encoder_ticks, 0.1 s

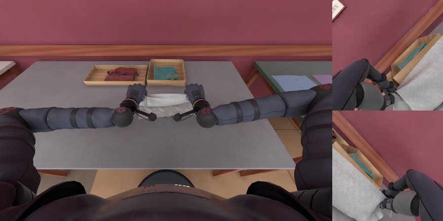R joints 85 43 -113 131 -9 -83 96, 531 -116 85, 63 -4 -77, 76 21 61, 0, tips 16 43 126, 25 52 126, 8 52 127, -10 43 56, -22 41 51. L joints 67 48 -94 132 -11 -77 84, 529 117 85, 62 0 -79, -77 20 -61, 0, tips 15 -35 125, 24 -48 125, 8 -49 127, -10 -43 56, -22 -41 51. Torso joints 605. Base. Head 0 54. Camera 123 0 507, 58 0 -81, 0 -100 0
3011,2539,757,3538,1950,1109,3143,0,16,43,126,25,52,126,8,52,127,-10,43,56,-22,41,51,2815,2597,978,3544,1925,1175,3009,0,15,-35,125,24,-48,125,8,-49,127,-10,-43,56,-22,-41,51,605,0,0,2048,2049,2666

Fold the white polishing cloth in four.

2978,2535,737,3553,1884,1070,3155,0,17,66,117,22,43,122,6,41,121,-10,43,56,-21,41,51,2788,2599,947,3559,1843,1152,3034,0,17,-56,117,21,-40,121,6,-38,121,-11,-42,56,-21,-41,52,606,0,0,2048,2049,2666
